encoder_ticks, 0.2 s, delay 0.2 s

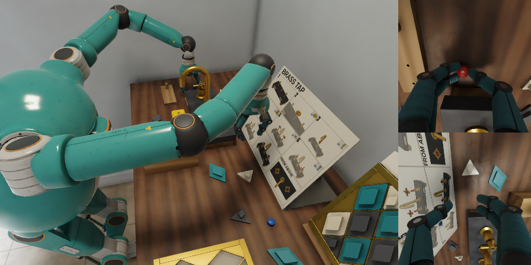R joints 114 33 -69 51 90 -98 -138, 633 -76 145, 0 0 -100, -100 -1 0, 44, tips 0 -31 146, 12 30 147, -12 30 147. L joints 114 85 -112 88 -72 65 20, 520 429 28, 0 0 -100, 100 1 0, 14, tips 0 15 145, 12 -15 146, -12 -16 146. Torso joints 418. Base. Camera 342 -656 692, 15 74 -65, 98 -21 -2
3340,2428,1268,2633,3073,933,480,44,0,-31,146,12,30,147,-12,30,147,3350,3017,775,3048,1227,2788,2280,14,0,15,145,12,-15,146,-12,-16,146,418,0,0,2048

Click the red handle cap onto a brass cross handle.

3340,2429,1268,2634,3073,933,481,44,0,-31,146,12,30,147,-12,30,147,3358,3022,779,3051,1227,2799,2281,0,0,6,141,12,-8,143,-12,-9,144,418,0,0,2048
